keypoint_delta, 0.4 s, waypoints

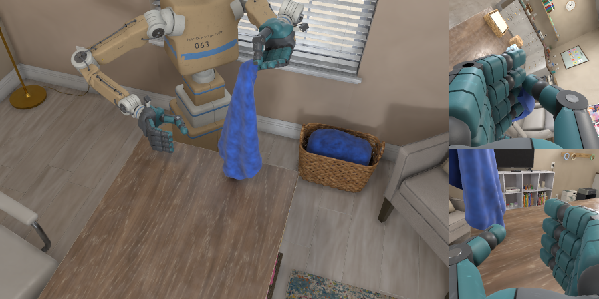R -193 1201 1188, 76 4 -65, -65 -1 -76, 55, tips 0 -42 180, 43 39 183, 14 39 183, -14 39 183, -43 39 183. L 118 819 1144, -44 18 -88, -51 -85 8, 0, tips 0 11 180, 43 -8 184, 14 -8 184, -14 -8 184, -43 -8 184. Camera 2145, 0 73 68, 100 0 0

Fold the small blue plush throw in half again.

R500500500497500496503500503t500500500i500500501m500500501r500500501l500500501 L500500500t500475487i500510496m500510496r500510496l500510496
